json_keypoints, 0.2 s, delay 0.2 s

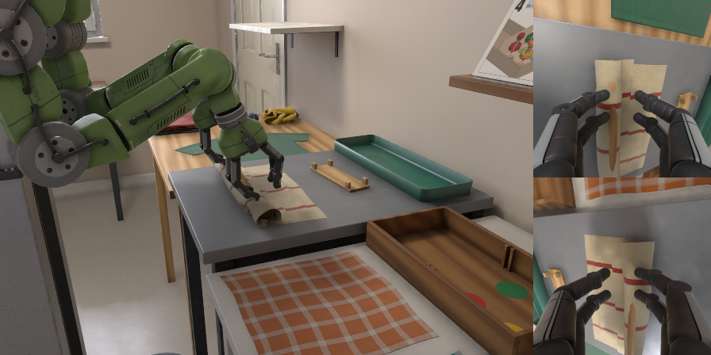R 367 -122 66, 36 1 -93, -93 -4 -36, 33, tips 18 -24 147, 18 25 147, -18 25 146, -18 -25 147. L 357 112 67, 37 2 -93, 93 3 37, 33, tips 18 24 147, 18 -25 147, -18 -25 147, -18 25 147. Base. Camera 106 -950 414, 29 89 -36, 95 -32 -2
{"right": {"points": [323.2, -123.4, 177.3, 391.3, -120.7, 75.1, 342.2, -122.6, 55.9], "thumb": [18.5, -23.6, 147.0], "index": [18.4, 25.1, 146.8], "middle": [-18.4, 25.5, 146.4], "ring": [-18.4, -25.3, 146.7]}, "left": {"points": [313.4, 110.0, 178.3, 382.2, 112.8, 76.4, 332.4, 110.9, 56.8], "thumb": [18.4, 24.2, 146.7], "index": [18.4, -25.3, 146.6], "middle": [-18.4, -25.2, 146.6], "ring": [-18.4, 25.4, 146.5]}, "base": [0.0, 0.0, 0.000]}

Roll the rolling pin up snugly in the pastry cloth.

{"right": {"points": [318.3, -122.7, 163.5, 389.4, -120.7, 65.4, 359.6, -121.5, 49.6], "thumb": [18.5, -14.1, 146.5], "index": [18.4, 14.5, 146.4], "middle": [-18.4, 15.4, 146.0], "ring": [-18.4, -14.6, 146.3]}, "left": {"points": [310.7, 107.0, 164.4, 379.5, 109.4, 65.1, 355.4, 108.7, 52.2], "thumb": [18.4, 13.2, 145.1], "index": [18.4, -11.7, 144.6], "middle": [-18.4, -11.6, 144.6], "ring": [-18.4, 11.8, 144.5]}, "base": [0.0, -0.1, 0.000]}
